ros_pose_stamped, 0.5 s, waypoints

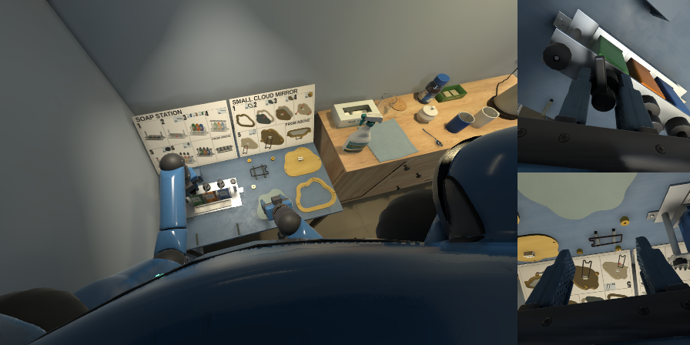R 351 -136 136, 63 3 -78, -5 100 0, 70. L 484 181 126, 0 0 -100, 41 -91 0, 31. Base. Camera 91 -15 951, 44 -11 -89, -24 -97 0
right_pose: {position: {x: 0.3511, y: -0.1362, z: 0.1361}, orientation: {x: -0.026, y: 0.942, z: 0.009, w: 0.333}}
right_gripper: {position: 0.0700}
left_pose: {position: {x: 0.4843, y: 0.1810, z: 0.1261}, orientation: {x: -0.977, y: -0.212, z: 0.001, w: 0.001}}
left_gripper: {position: 0.0305}
base: {forward: 0.0000, left: 0.0000, turn_left: 0.000}

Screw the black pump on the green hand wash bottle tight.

right_pose: {position: {x: 0.3512, y: -0.1361, z: 0.1360}, orientation: {x: -0.026, y: 0.942, z: 0.009, w: 0.333}}
left_pose: {position: {x: 0.4842, y: 0.1811, z: 0.1250}, orientation: {x: -0.998, y: -0.064, z: 0.001, w: 0.001}}
left_gripper: {position: 0.0425}
